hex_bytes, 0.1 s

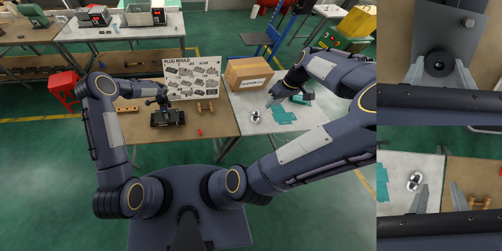R 399 467 385, 0 100 0, -97 0 -26, 36. L -151 702 498, 0 100 0, -20 0 98, 50. Base. Camera 786, 0 86 50, 100 0 0

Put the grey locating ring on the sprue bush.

800800800800800800AC6800800800804802AB9A13800800800
